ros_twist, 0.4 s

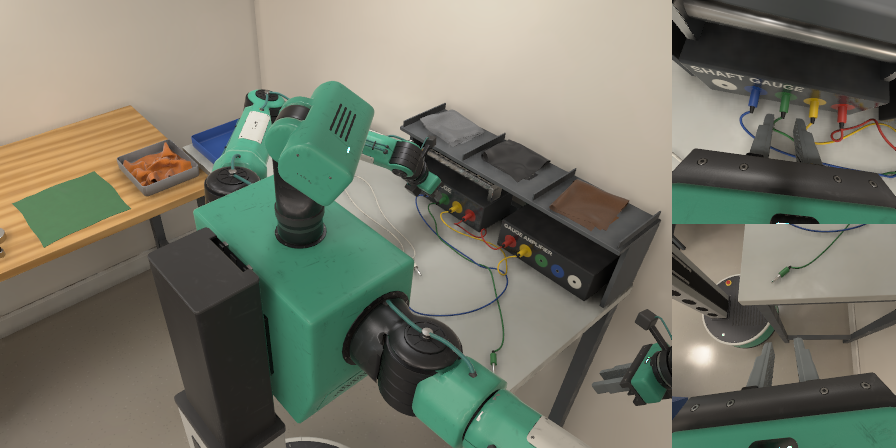R 443 -392 984, -10 59 -80, 99 15 -1, 26. L 685 257 926, 60 -1 -80, 0 -100 1, 26. Base. Camera -343 -571 1891, 49 59 -64, 77 -64 0

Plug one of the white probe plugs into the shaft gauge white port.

right_twist: {linear: {x: 0.000, y: 0.000, z: 0.000}, angular: {x: 0.00, y: 0.00, z: 0.00}}
right_gripper: {position: 0.026}
left_twist: {linear: {x: -0.012, y: -0.001, z: 0.014}, angular: {x: 0.00, y: 0.00, z: 0.00}}
left_gripper: {position: 0.026}
cmd_vel: {linear: {x: 0.000, y: 0.000}, angular: {z: 0.000}}
